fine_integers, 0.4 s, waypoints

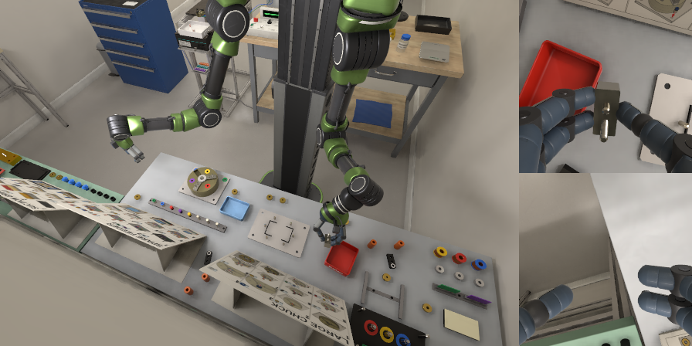R 485 -555 951, 0 0 -100, 9 100 0, 50, tips 0 -34 131, 12 33 132, -12 33 132. L 427 356 963, 36 14 -92, 27 -96 -4, 15, tips 0 17 145, 12 -15 147, -12 -15 147. Base. Camera 798 337 1808, -48 -32 -81, -50 86 -4
48538,-55473,95078,1350,31376,23,4981,0,-3407,13075,1151,3298,13191,-1152,3271,13192,42712,35632,96349,-29680,-3982,-5920,1456,0,1661,14495,1151,-1531,14668,-1152,-1479,14659,0,0,0

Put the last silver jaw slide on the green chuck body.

48555,-55449,95075,1349,31376,25,5034,0,-3452,13103,1152,3327,13199,-1151,3338,13203,45866,31776,96959,-27974,2891,-8530,15,0,211,13928,1151,-232,14169,-1151,-277,14163,13,-5,-1
